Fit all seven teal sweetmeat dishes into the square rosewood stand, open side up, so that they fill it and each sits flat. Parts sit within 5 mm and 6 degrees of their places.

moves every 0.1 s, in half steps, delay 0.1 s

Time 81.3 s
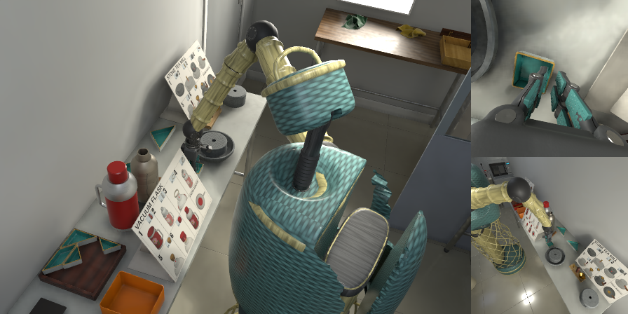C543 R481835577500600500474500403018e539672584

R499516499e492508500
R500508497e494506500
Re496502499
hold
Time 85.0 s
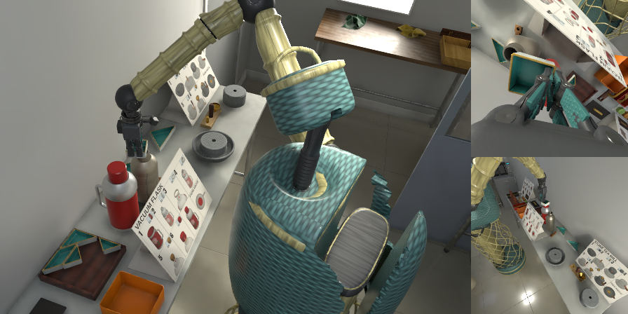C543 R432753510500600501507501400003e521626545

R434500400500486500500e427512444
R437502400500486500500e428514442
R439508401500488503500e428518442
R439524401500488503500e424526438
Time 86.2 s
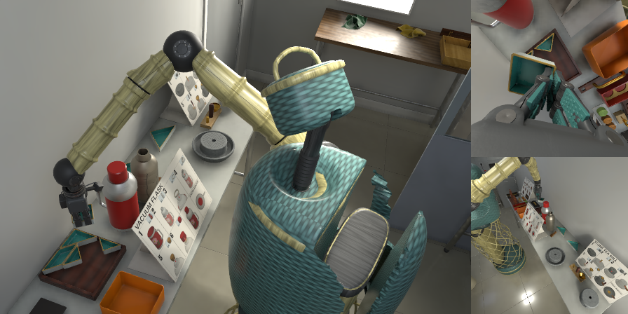C543 R399787459500600502535502406003e475655512

R500602503500488500500
R500602503501490501500e467566492
R502600504501492501500e470566491
R500590503501494501500e474558487
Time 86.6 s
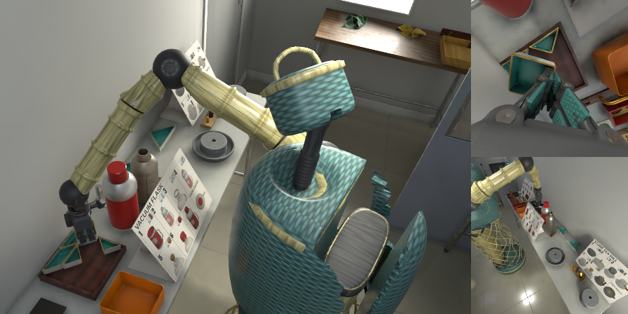C543 R399809459500600501543501410003e467669511

R499574501e480550487
R501548501
R501524501
R500506500
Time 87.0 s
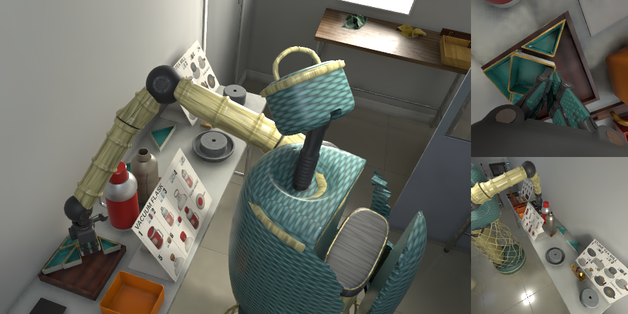C543 R399823460500600502545502410003e464677509

hold
hold
R501500501
R501502501
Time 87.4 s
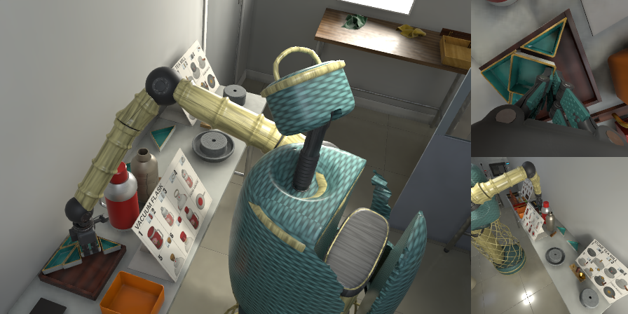C543 R399823460499600502545502410003e464677509

R500506503
R500508503
R501510501
R501510501
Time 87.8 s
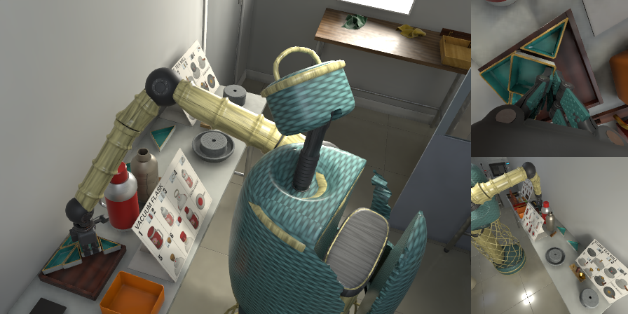C543 R399825460499600502545502410003e464678509

R500510503
R499510504
R500510503
R500510503
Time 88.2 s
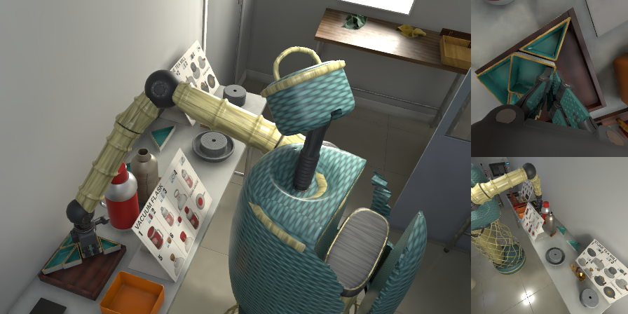C543 R399828461500600502545502410003e463680508

R500510500
R500510500
R500510500
R500510500
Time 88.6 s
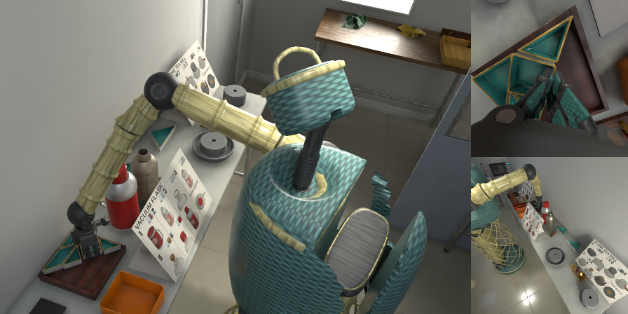C543 R399830461499600502545502410003e463682508

R500510500
R500510500
R500510500
R500506500
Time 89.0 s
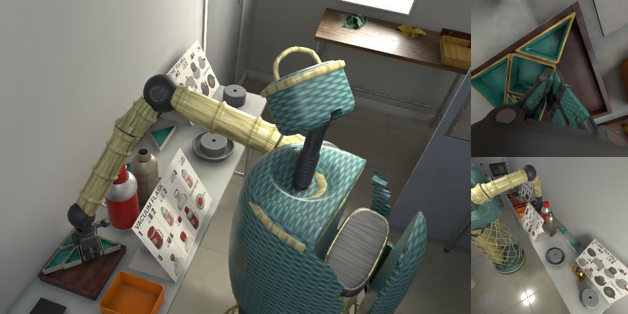C543 R399832461499600502544502410003e462683508

R500498500
hold
hold
hold
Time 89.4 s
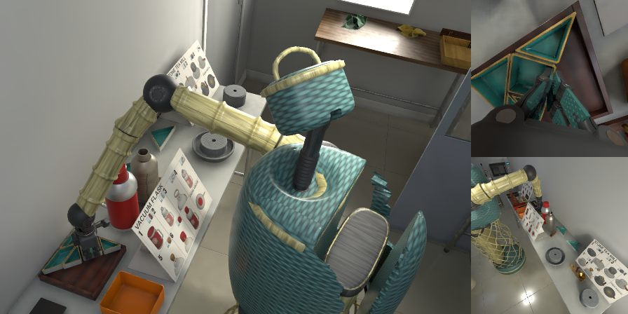C543 R399832461499600502544502410003e462683507

hold
hold
R500500500500500500514
R500500500500500500508
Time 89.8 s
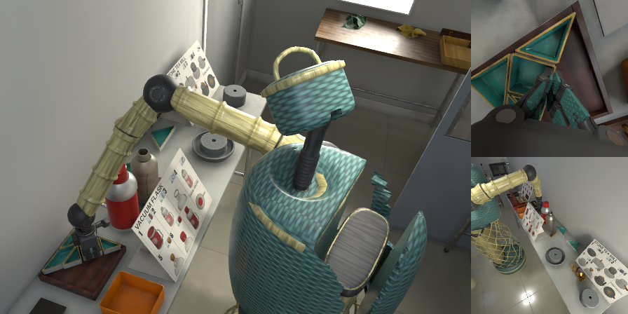C543 R399832461499600502545502410011e462683508

hold
hold
hold
hold
R501492499
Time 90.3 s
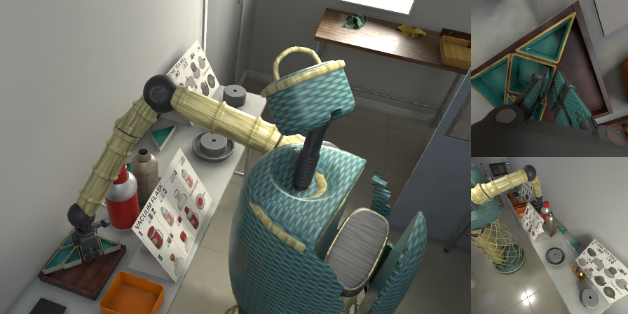C543 R399832461499600502544502410014e462683507

R503480500
R500454500
R500430500500500500504
R500410500e525438517
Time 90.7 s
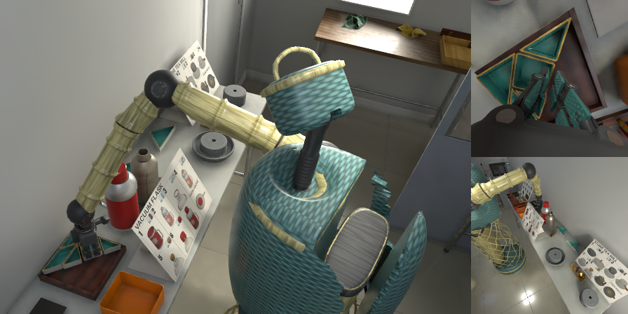C543 R399823461499600502545502410014e464676508

R500402500e528440523
R501400501e531436520
R502400504e533436520
R502400513499498499500e537442528
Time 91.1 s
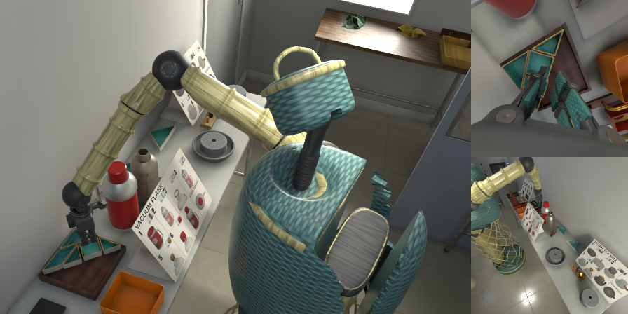C543 R400802461499600502545502411018e471662512

R500398533499496499500e543444539
R502398564500494500500e554450557
R502398593500490500500e564456575
R504398614499486499500e572464587
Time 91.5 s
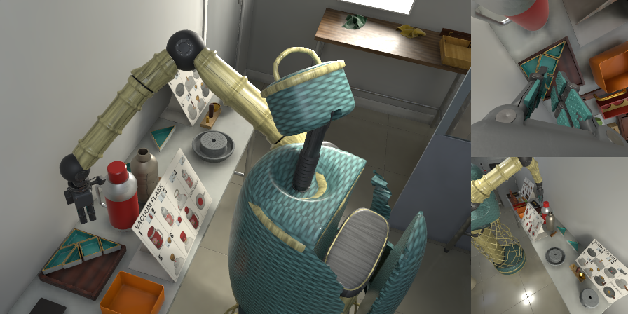C543 R400780474498600502549502413018e483650524

R504400626500484497500e576470588
R507404628501484499500e578476584
R509412624500484500500
R511436624499484499500
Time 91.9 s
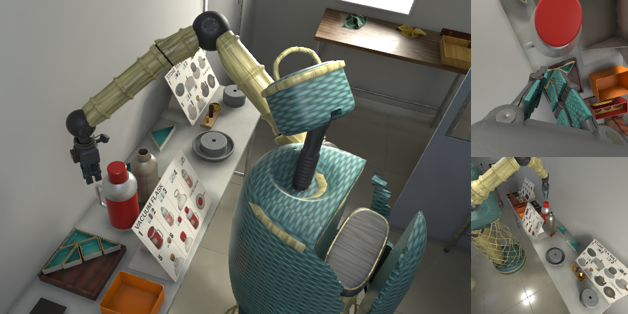C543 R402759500498600501559502419018e500644542

R514464624500484497500e557508565
R516488625501484499500e550520564
R517498627501484499500e550524561
R521500622501484499500e548526557
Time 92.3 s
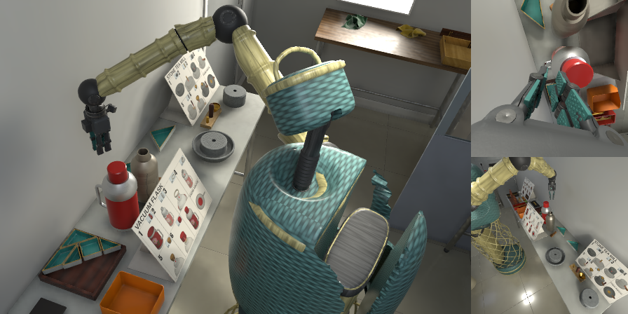C543 R405754528499600500568501427018e512647556

R524502622500484500500e549526556
R525512621500484500500e548528552
R531528620501484499500e543538550
R531554620503484500500e539548549
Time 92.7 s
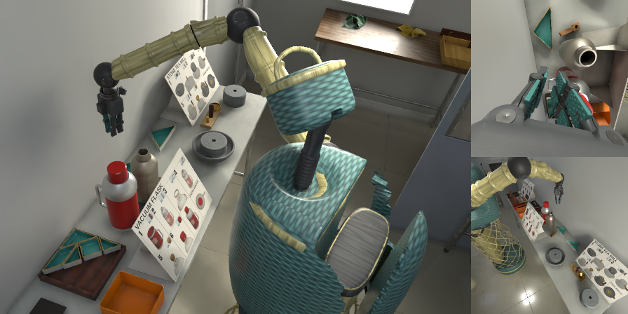C543 R412757554500600500577500436018e523654568

R533576622501484501500e533558549
R538592619500484500500e530564547
R541600618500484500500e528568544
R545604617500484500500e527572541
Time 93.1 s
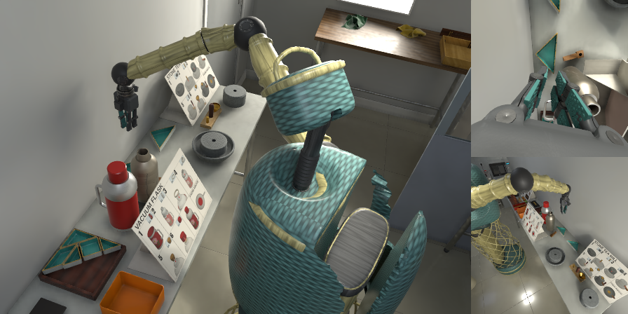C543 R420775580500600500584500446018e530668578

R546602615501484501500e527572538
R549600612503484500500e528572534
R552598609503484500500e527570530
R555600609501484501500e525576529
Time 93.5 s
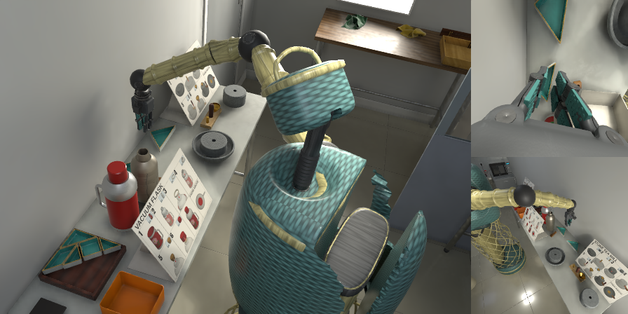C543 R431797605500600500590500457018e535684586

R555600609501484501500e524578524
R554600604501484501500
R551598595501486501500
R542588576501490501500
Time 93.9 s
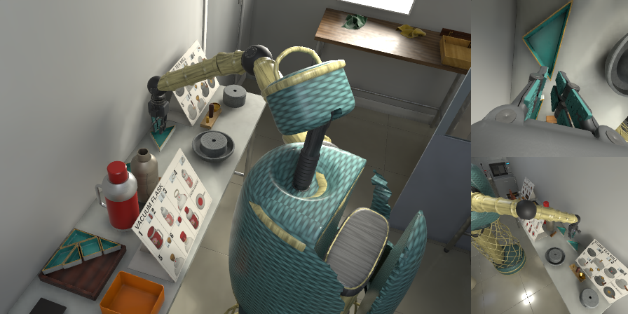C543 R443820628500600499595499467018e539701590

R529572551501494501500
R517548526
R505522507
R499506499
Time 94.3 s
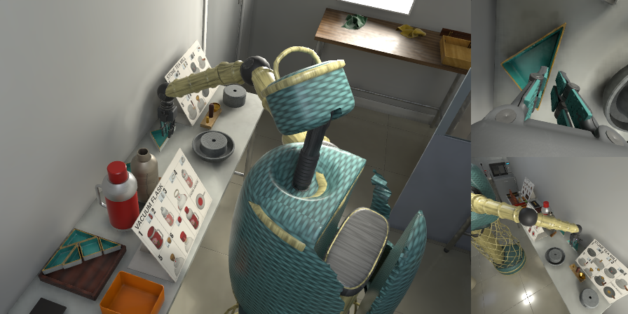C543 R448831635500600499595500470018e539709590

hold
hold
hold
R499498499
R497496497
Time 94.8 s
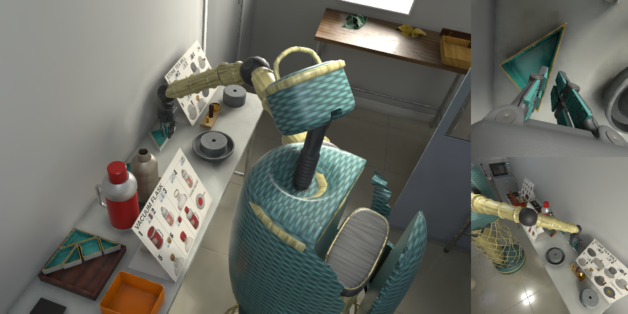C543 R448831635500600500595500470018e539709590

R497496497
hold
hold
R499506499e500508500
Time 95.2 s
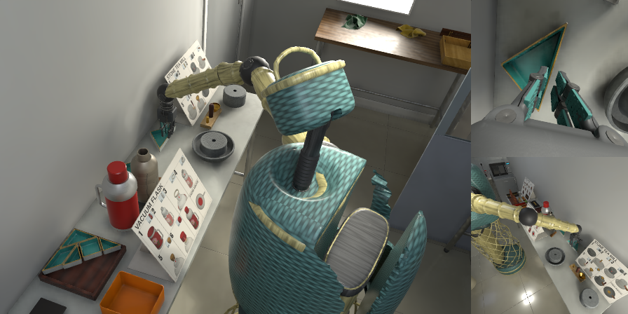C543 R447831635500600500595500470018e539709590

R499512499e500514500
R500522500e497516497
R499526499e493518496
R500522497e494514497
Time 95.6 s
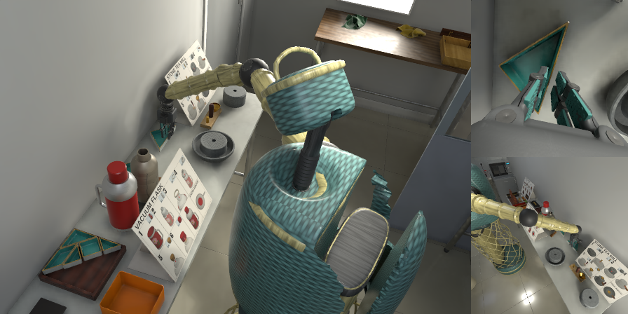C543 R447835635500600500595500470018e538713589

R501516499
hold
R500498500
R499500499501500499482
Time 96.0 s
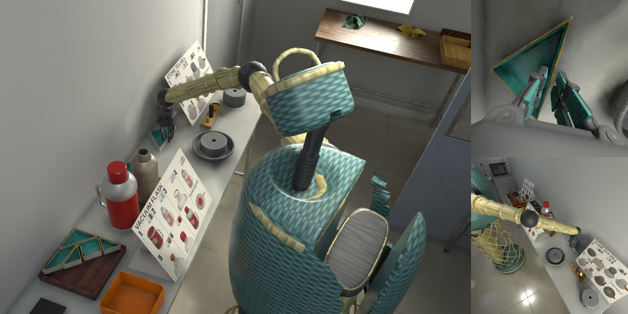C543 R447837635500600500595500470018e537714589

hold
hold
R501500499
hold
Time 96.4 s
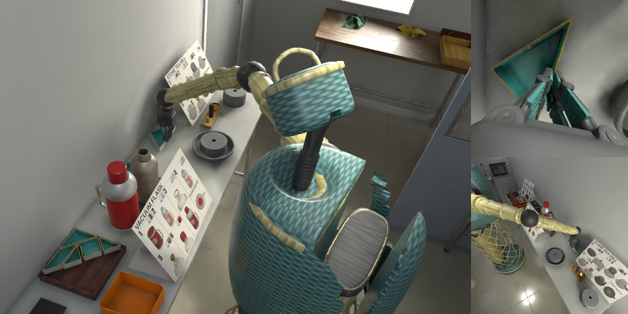C543 R447838635500600500595500470003e536714589

hold
hold
hold
R501492499
R498480496
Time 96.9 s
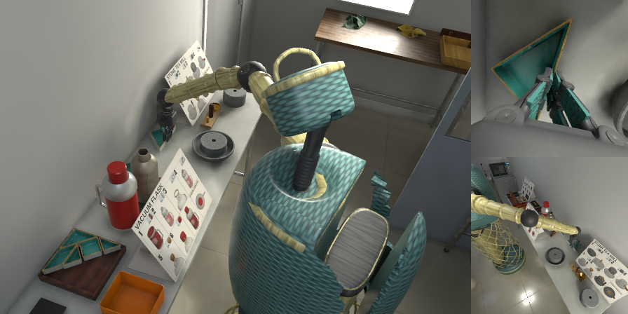C543 R447838635500600500595500470003e537714589

R494450483
R487422464e522444506
R477402436500504500500
R468396411499508501500
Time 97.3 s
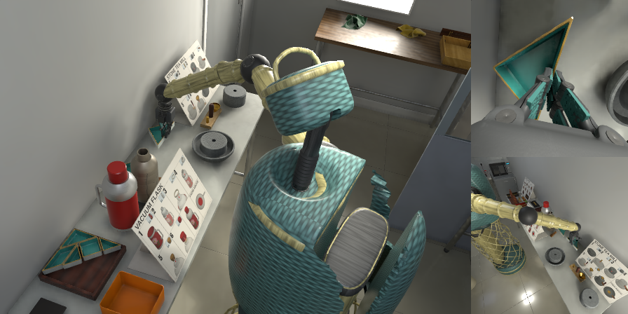C543 R445824628500600500595500469003e540703590

R462396393499514501500
R459396382500520500500e497414486
R457394377499524499500e491418481
R456392376499526499500e482422475
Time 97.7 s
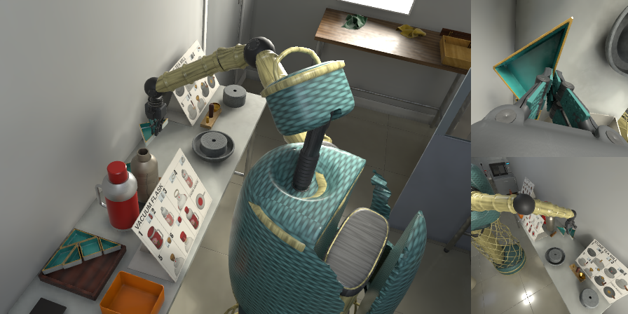C543 R436802604499600501590501456003e540684587

R456394376499528499500
R457394375499528501500
R459394376499526501500e474420460
R459394376500526500500e471428457
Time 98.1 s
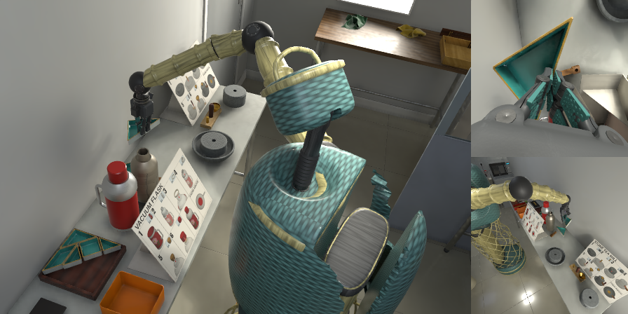C543 R427780579499600501579501439003e535666580

R456394376499526499500
R456398376499526499500
R457412375500528500500e459436444
R460430374500528500500
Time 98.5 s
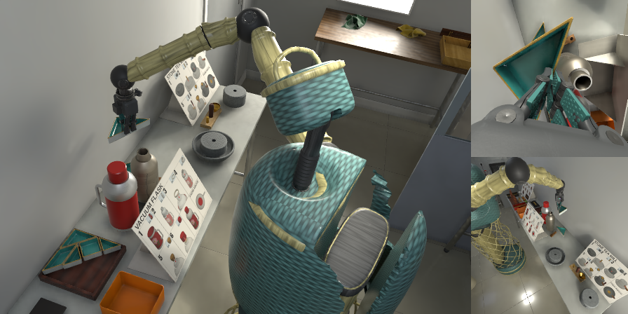C543 R418759552500600501565501424003e527651568

R460458377499526501500
R459482379499526501500e440468438
R459496379500526500500e436478436
R458498380500526500500e436480431
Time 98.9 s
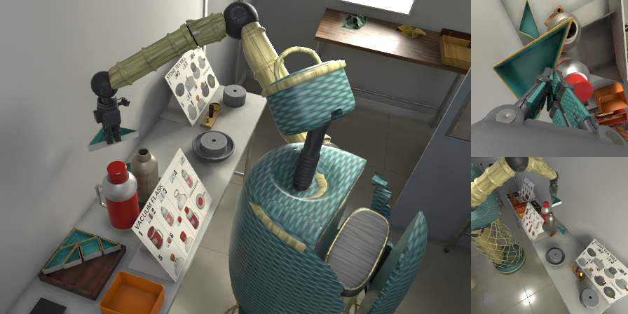C543 R409754527500600501549501413003e514643555

R460498377500526503500e436480425
R463498377500526503500e440482424
R466498377500526500500e440484421
R466504380500526500500e440488418
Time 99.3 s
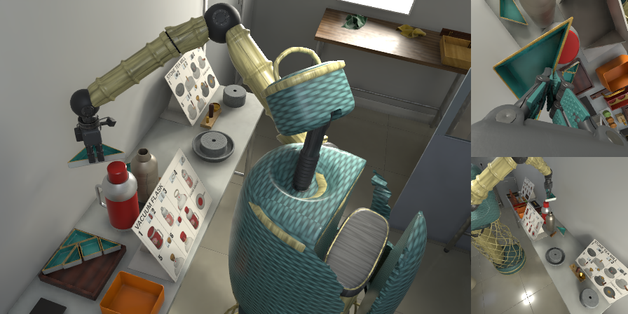C543 R401754500500600502531502405003e500640538

R465520378501526501500e438498414
R467540378501526501500
R472568377500526500500
R472586377499526501500
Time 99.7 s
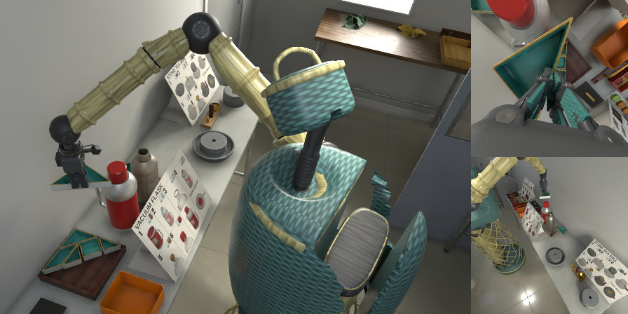C543 R394762474501600502511502401003e485641518

R471600374500526503500e423552400
R472602377500526503500
R475602382501526501500
R478602388501526501500e440586426
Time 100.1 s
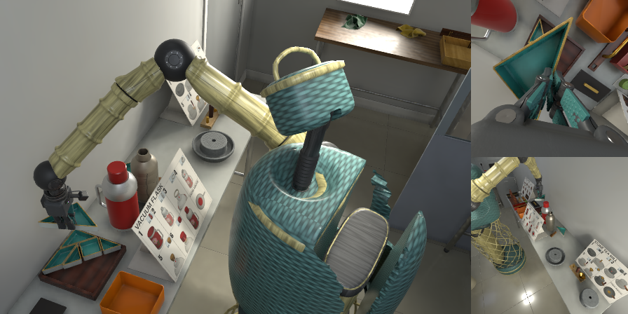C543 R387784448501600503491503400003e469654496

R483602406500524503500e447614478
R487600434499524501500e455628511
R494602465499522501500e467622521
R499600486500518503500e477610522
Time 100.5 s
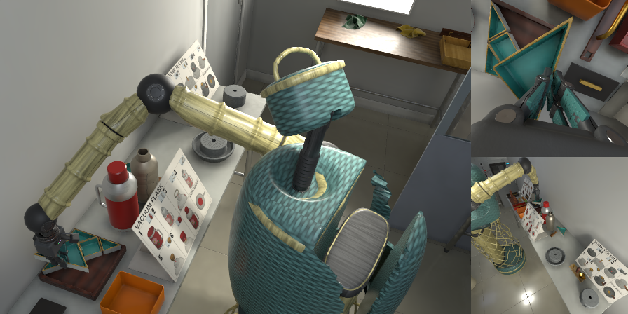C543 R384806432502600503474503404003e459680494

R501588496500510503500e484586512
R501574501500504500500e491570510
R500548506500502500500e495554514
R502526504e499536516
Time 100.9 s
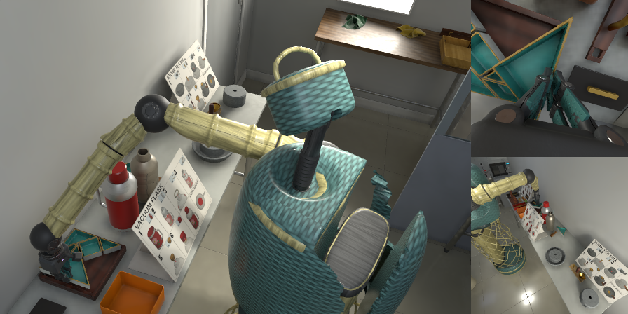C543 R385823431501600502469503405003e457696496

Re500514508
hold
hold
hold
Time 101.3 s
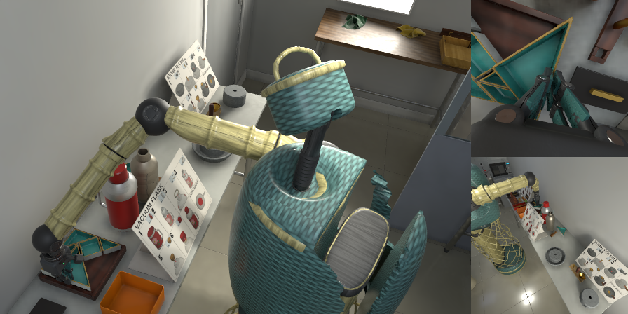C543 R385823431501600502468503405003e457698498

hold
hold
R501500501
R503500503
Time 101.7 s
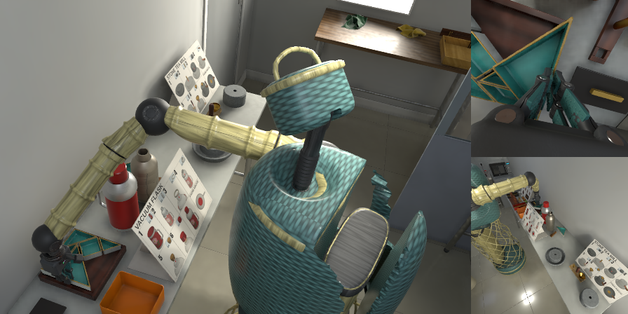C543 R385824432501600502468503405003e457698498

hold
hold
hold
hold
R500502500
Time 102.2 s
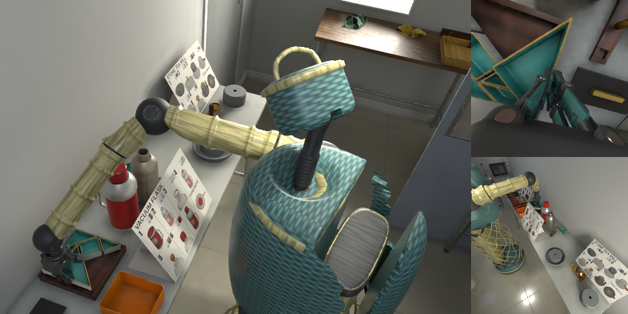C543 R385824432501600502468503405003e457698498

R500504500503500500500
R500506500
R500508500
R500508503
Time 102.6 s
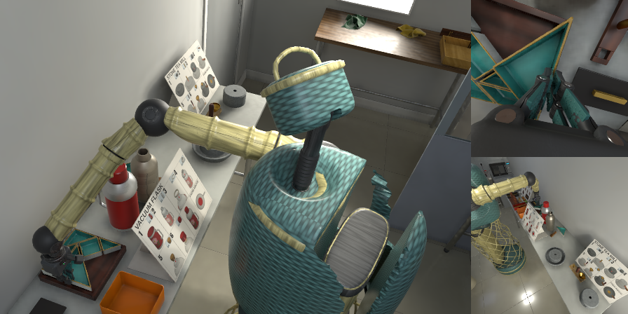C543 R385825432501600503469504405003e457699497

R497508506
R498506509
R499508507
R499508504
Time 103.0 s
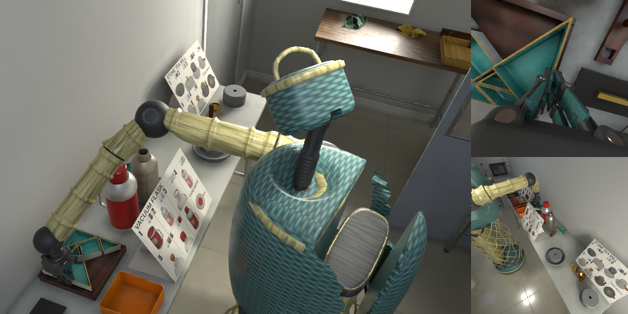C543 R384827433501600503469504405003e457700497

R500508503
R500508500
R500510500
R499510499e500514503
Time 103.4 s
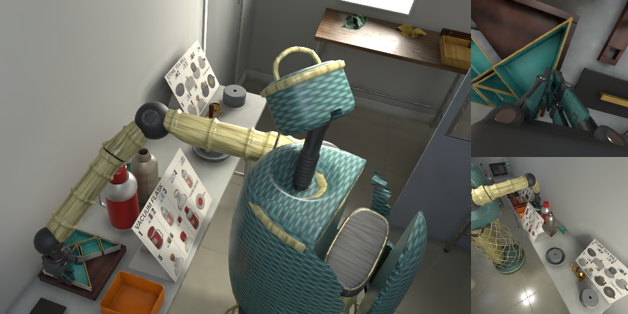C543 R384830434501600503469504405003e456702497

R497508497
R499508499
R500510500
R501510499
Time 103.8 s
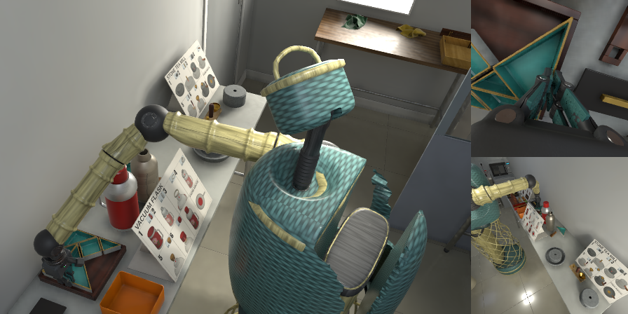C543 R384832433501600503468504405003e456704497

R501506499
R500498500
hold
hold
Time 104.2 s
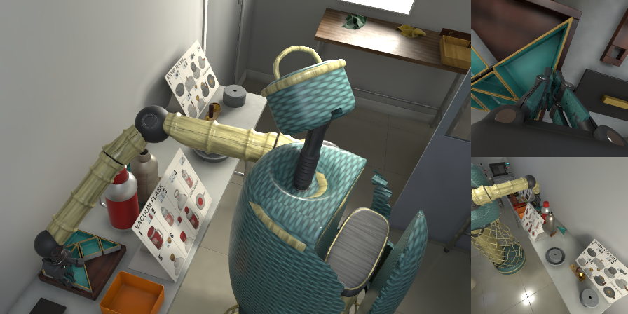C543 R384832433501600503468504405003e456704496

hold
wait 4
R500498503
hold
hold
